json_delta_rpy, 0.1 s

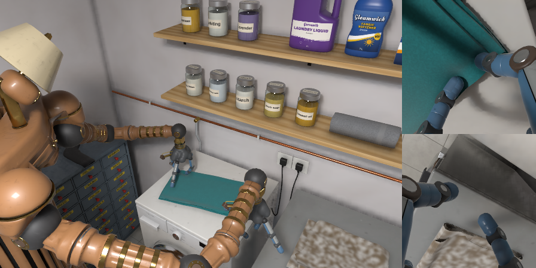R 770 -94 998, 0 0 -100, 86 51 1, 44, tips 0 -32 179, 146 0 158, 0 31 179, -144 0 159. L 552 487 880, 0 0 -100, -86 50 0, 29, tips 0 24 178, 146 0 157, 0 -24 178, -146 0 157. Camera 445 -861 2014, 14 83 -55, 98 -19 -3

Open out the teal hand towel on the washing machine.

{"left": {"grip": 0.16, "thumb": {"thumb_x": 0.0, "thumb_y": 1.6, "thumb_z": 0.2}}}
